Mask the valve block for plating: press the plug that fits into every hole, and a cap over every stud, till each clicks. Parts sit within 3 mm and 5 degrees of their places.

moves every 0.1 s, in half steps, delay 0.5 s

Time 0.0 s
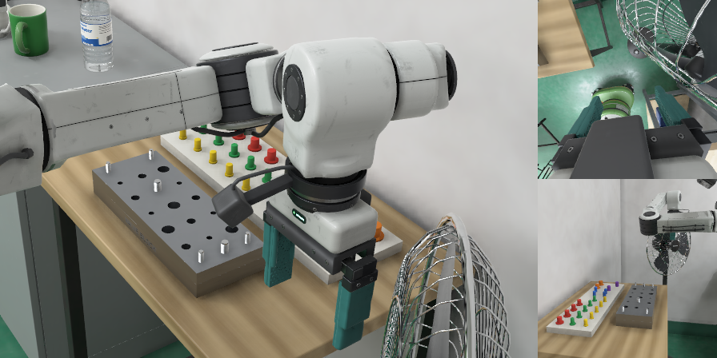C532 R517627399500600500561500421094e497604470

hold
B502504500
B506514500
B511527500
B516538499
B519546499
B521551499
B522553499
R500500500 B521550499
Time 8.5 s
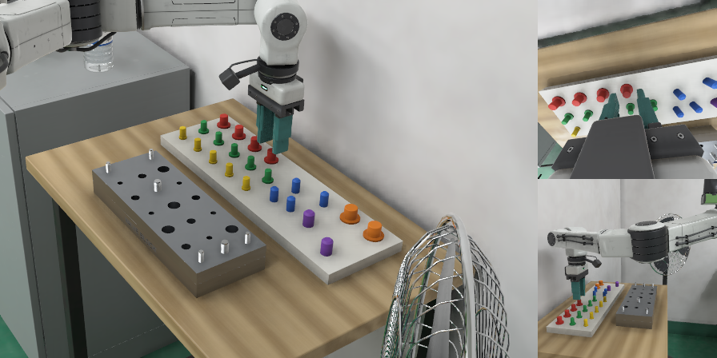C532 R509676558500600500560500420034e427616549

R499502499
hold
hold
hold
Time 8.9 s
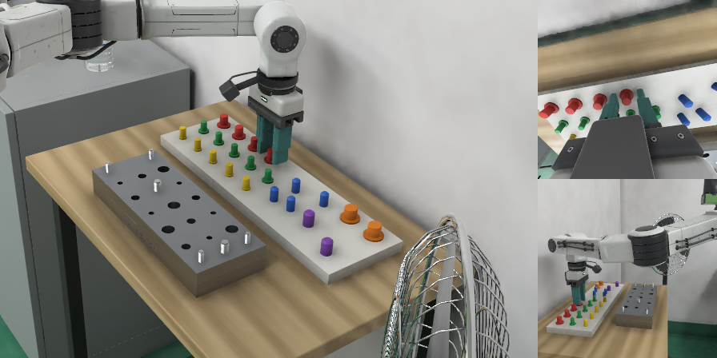C532 R509681558500600500560500420034e427619548

R499500501500500500466
R498500504
hold
hold
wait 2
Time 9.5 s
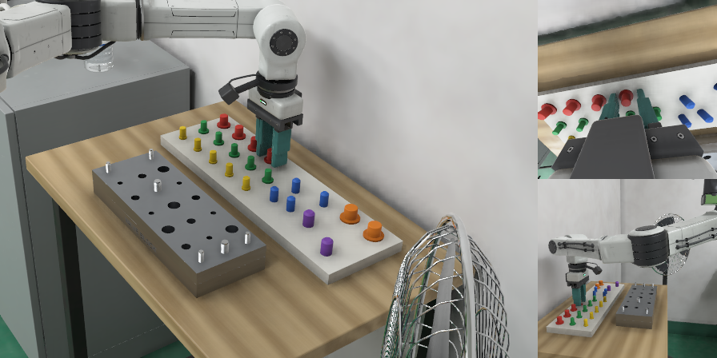C532 R509682558500600500560500420034e427619549

R501494499
R501486499
R501474499
R500460497
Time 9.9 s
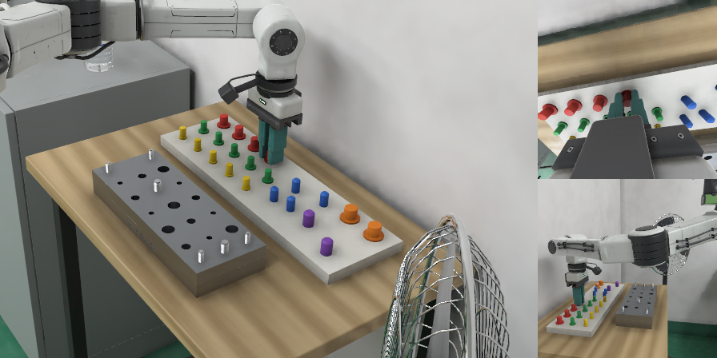C532 R508682559500600500560500420015e427619549

R498446494
R492440488
R479448468e477472507
R466462444e464480508
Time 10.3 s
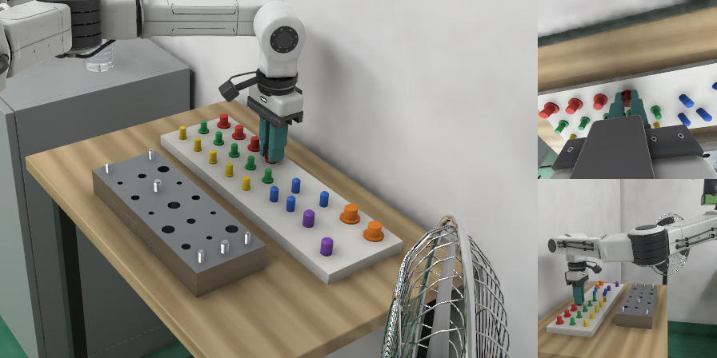C532 R509679558500600500560500420015e427617549

R456484424e457498506
R451498415e457510503
R446502412e456512502
R441500413e457512500
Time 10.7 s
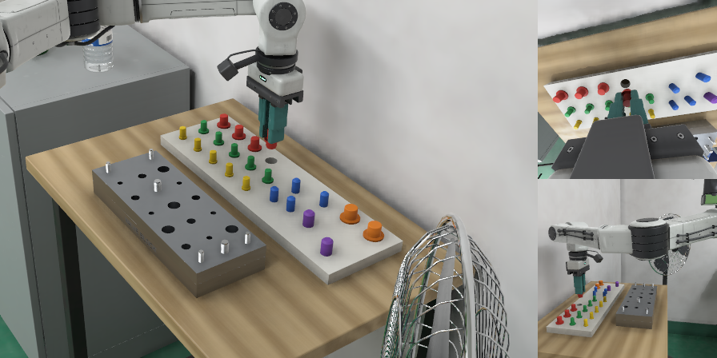C532 R507668555500600500560500420015e425612550

R444500413e465512499
R449498409e477510499
R447498408e482512497
R444500410e483514499
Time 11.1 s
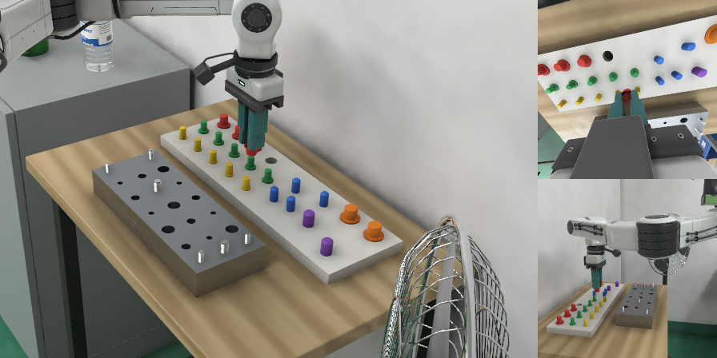C532 R497666538501600501560500420015e416612551

R444500413e487512498
R448500418e496510498
R455500431
R462506443
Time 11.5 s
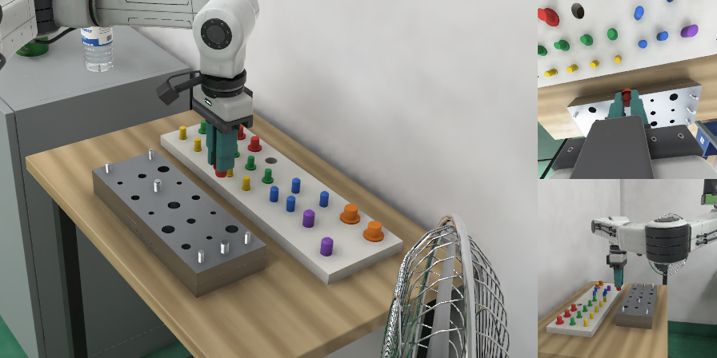C532 R485666520500600501560500420015e410615551

R473508454
R482512465
R491514478
R496514490
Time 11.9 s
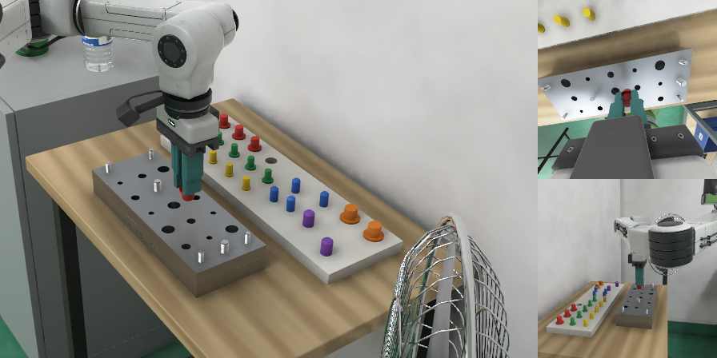C532 R474666503500600501560500420015e408617550

hold
hold
hold
hold
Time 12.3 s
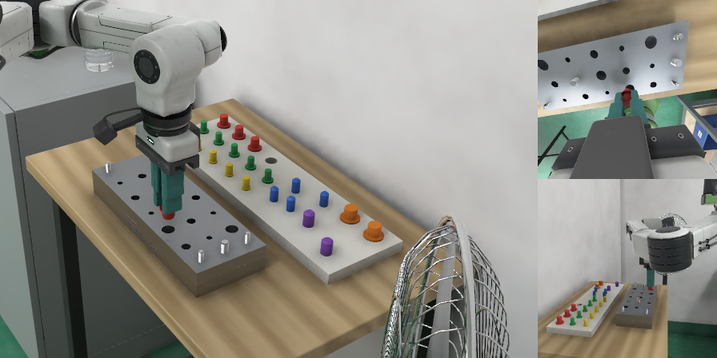C532 R470668496500600500560500420015e409620550

hold
R503504500
R504508499
R504510499
R503510500
R500506500
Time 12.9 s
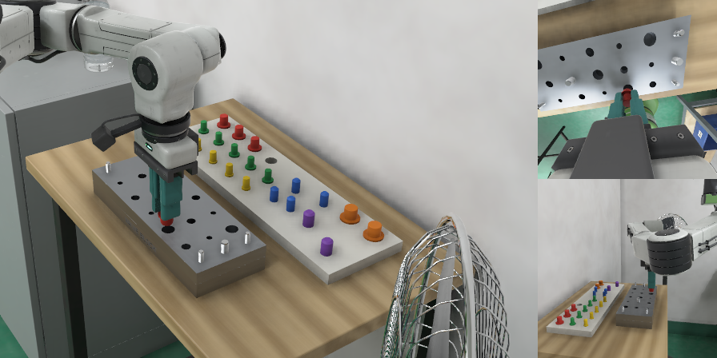C532 R470669495500600500560500420015e409620550

hold
hold
hold
R500500500
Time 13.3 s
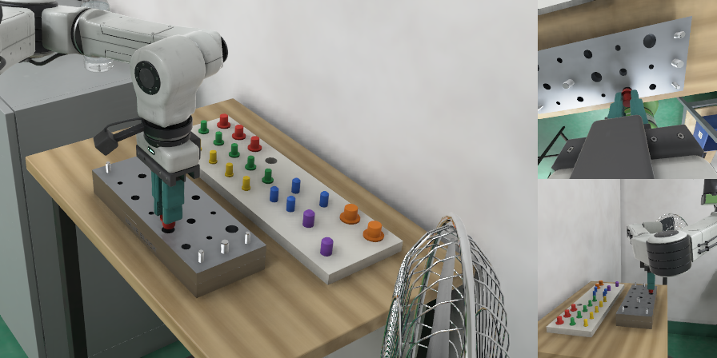C532 R471671495500600500560500420015e410622549

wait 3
R499502499
R497504497
R497506497
R500508497
R499510499
R499510499
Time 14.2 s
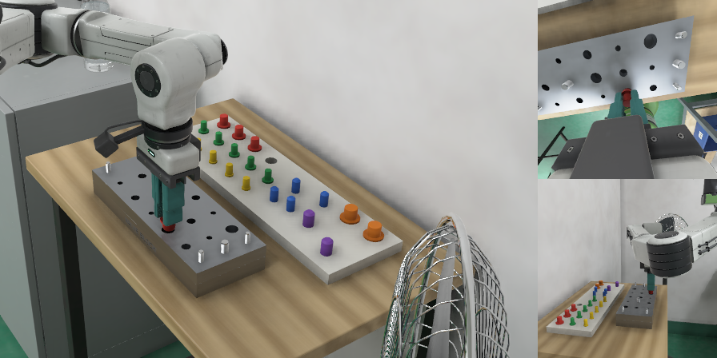C532 R471672495500600500560500420015e410622549

R497512500
R497512500
R497512500
R499508499
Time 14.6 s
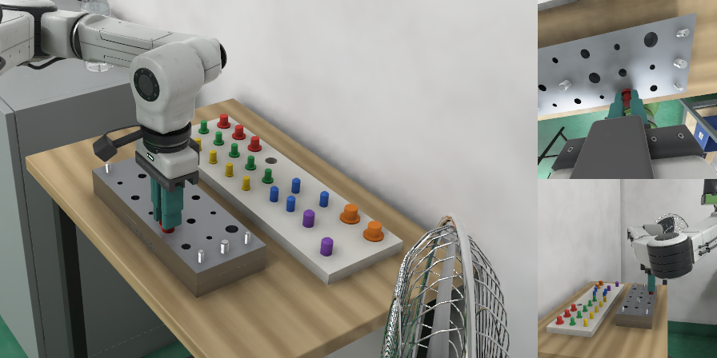C532 R470673495500600500560500420015e409623549

R499506499
hold
hold
hold
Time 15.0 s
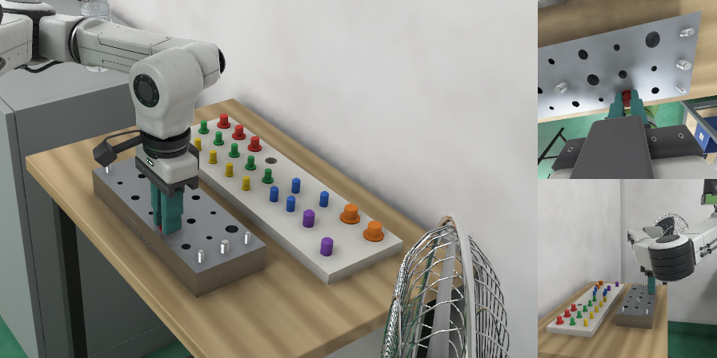C532 R470676495501600500560500420015e408624549

hold
R499508499
R499512499
R499514499
R500516497
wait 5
R499510499
R499506499
R499502499
R499498499
hold
R499496499
hold
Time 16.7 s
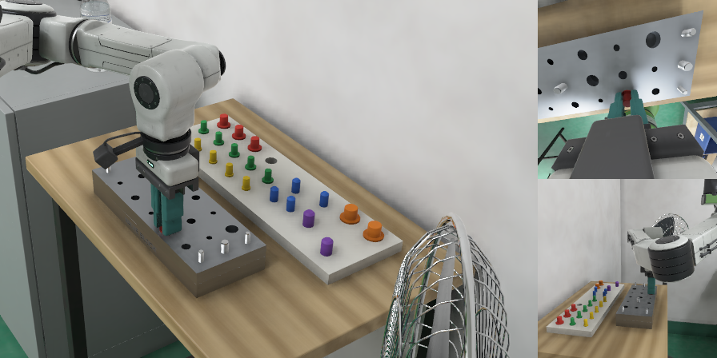C532 R470676495500600500560500420015e409625549

hold
hold
hold
hold
R500494500
R500492500
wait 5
R500494500
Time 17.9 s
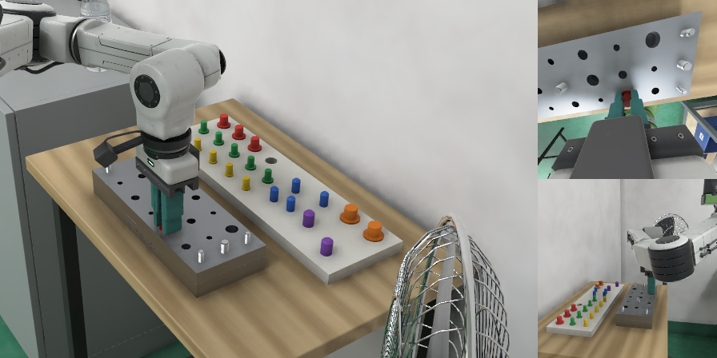C532 R470675495500600500560500420015e409624549

R500490500e501488504
R499486499
R499484499
R499486499
R500490500
R501498499
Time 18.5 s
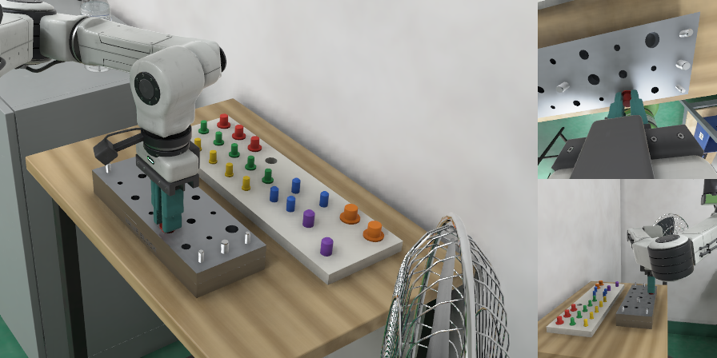C532 R470674495500600500560500420015e409623549

R501504499
R501508499
R500510500
R500512500
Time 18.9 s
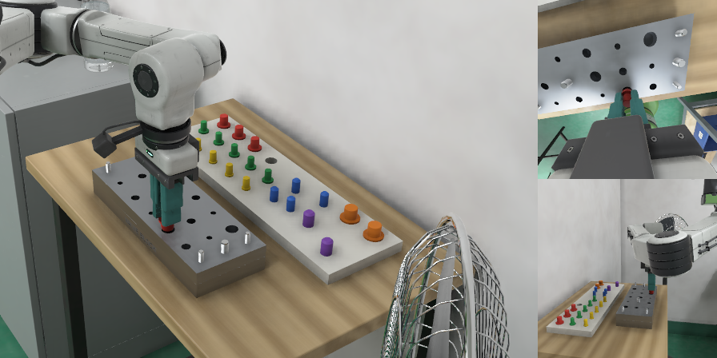C532 R470671495500600500560500420015e410621549

R499514501
R500516500
R499514499
R499510499
